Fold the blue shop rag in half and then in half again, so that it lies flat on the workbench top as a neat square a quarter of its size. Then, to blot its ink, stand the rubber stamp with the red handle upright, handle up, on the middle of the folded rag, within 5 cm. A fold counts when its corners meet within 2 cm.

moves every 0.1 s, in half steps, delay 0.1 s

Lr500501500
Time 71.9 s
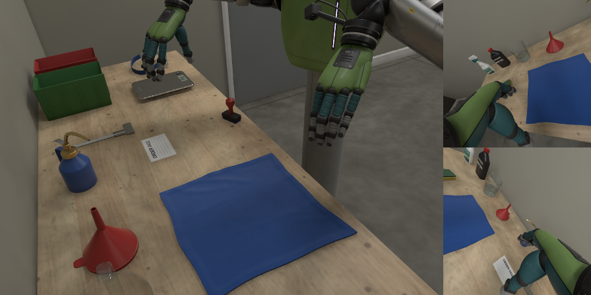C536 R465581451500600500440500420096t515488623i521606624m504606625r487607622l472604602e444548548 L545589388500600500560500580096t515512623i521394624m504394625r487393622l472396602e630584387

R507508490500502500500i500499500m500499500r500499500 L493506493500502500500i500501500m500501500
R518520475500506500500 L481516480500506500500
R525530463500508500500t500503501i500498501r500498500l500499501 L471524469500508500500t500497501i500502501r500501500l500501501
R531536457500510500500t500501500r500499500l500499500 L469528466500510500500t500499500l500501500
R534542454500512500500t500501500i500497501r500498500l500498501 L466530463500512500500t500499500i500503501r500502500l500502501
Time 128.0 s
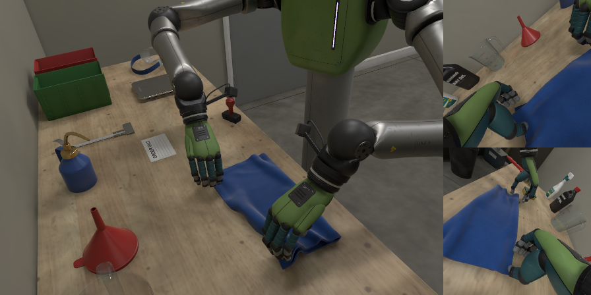C536 R484637412500600500527500404030t515524624i521569626m504569625r488570621l473572609e451571513 L522635358500600500590500543045t515483625i521422625m504424625r488422622l473422609e623603394

R499508501 L497518500t500492499
R499506501 L499516501t499500500i500501500
R500504500 L500510500t499500500
Lt500502500i500501500
Li500501500
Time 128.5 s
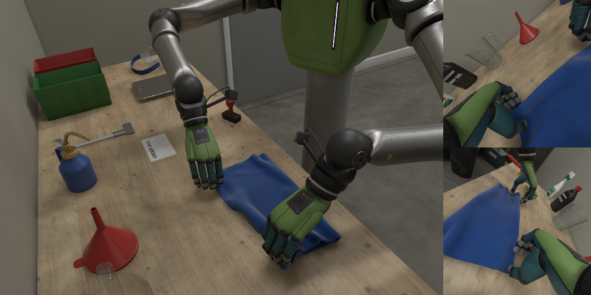C536 R484639412500600500527500404030t515524624i521569626m504569625r488570621l473572609e451572513 L522639358500600500590500543040t515481624i521426625m504426625r488425622l473423609e623604395

L500500500t500496500i500504500m500504500r500504500l500504500
Lt500495500i500502500m500502500r500506500l500506500
L501500501t500500501i500501500m500501500r500503500l500502500
Lt500499500i500501500m500501500r500502500l500502500
L500500500t501489498i500507499m500504499r500505500l500505500
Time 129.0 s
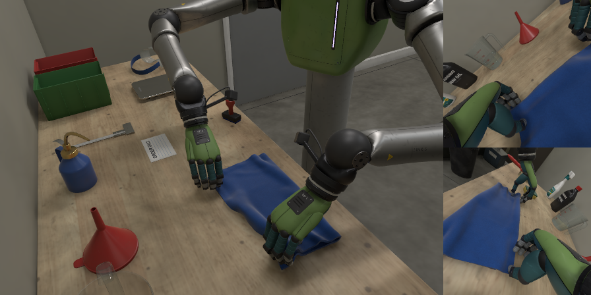C536 R484639412500600500527500404030t515524624i521569626m504569625r488570621l473572609e451572513 L522639358500600500590500543035t515478625i521429625m504428625r488430622l473427609e623604395

Lt500497500i500503500m500503500r500501500l500501500
Lt500496500i500504500m500505500r500503500l500503500
Lt500493498i500504499r500504500l500504500
Lt502479494i500511497m500506498r500505500l500505500
Lt503474491i500513496m500507498r500505500l500505500
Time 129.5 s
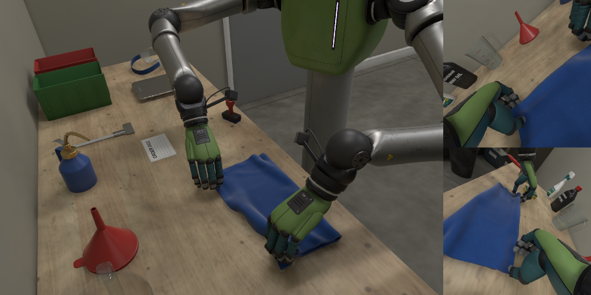C536 R484639412500600500527500404030t515524624i521569626m504569625r488570621l473572609e451572513 L522639358500600500590500543014t516465622i521437624m504435625r488436622l472434609e623604395

Lt503475490i499514496m500507497
Li499512496m500506498r500503500l500503500
Lt502482491m500506498r500503500l500503500
Lt502481491i500514495r500503500l500503500
Li500515495m500506498r500503500l500503500
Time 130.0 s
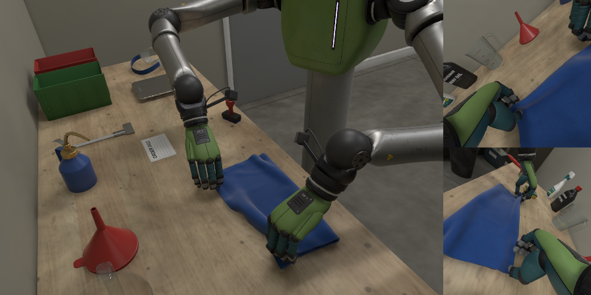C536 R484639412500600500527500404030t515524624i521569626m504569625r488570621l473572609e451572513 L522639358500600500590500543001t516456620i520440624m504440623r488441622l472439609e623604395

Lt503480490m501506498
Li499516494m501507498r500502500l500502500
Lt502479489i499516494r500502500l500502500
Li499517494m500507498
hold
Lt502478489m500507498r500501500l501501500
Li499517493m500508497r500502500l500502500
Lt503477488
Lt503476488i499518493
hold
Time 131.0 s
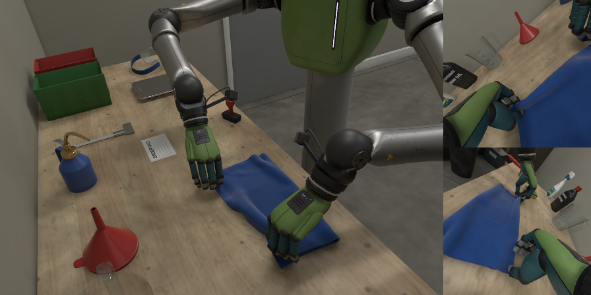C536 R484639412500600500527500404030t515524624i521569626m504569625r488570621l473572609e451572513 L522639358500600500590500543000t516457621i520441625m503442624r488446622l472444609e623604395

hold
Lm501508497r500501500l501501500
R500504500 Li500519493
R500508500
R500508500 Lt503475488m501509497
R500508500 Lt502474487r500501500l500501500
R500508500 Li497519492
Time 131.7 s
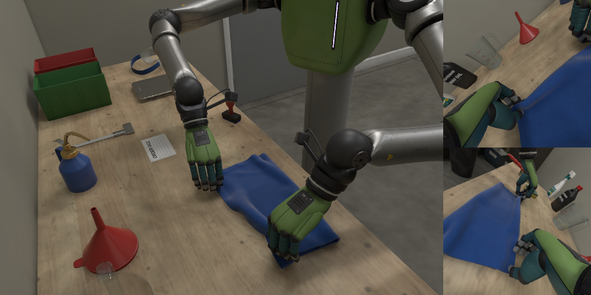C536 R484641412500600500528500404030t515524624i521569626m504569625r488570621l473572609e451573513 L522639358500600500590500543000t518457622i523442626m504443625r488447622l473445609e623604395

R500508500 Lm500509496r500502500l500501500
R500508500 Lt501474486l500501500
hold
Rt500501500
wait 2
Ri501499500m500499500
R500506500t500504500i500498500r500495500l500494500
R501506499t501510498i500495499m500497499r500494500
R501506499t502519495i499490498m500495499r500494500l500494500
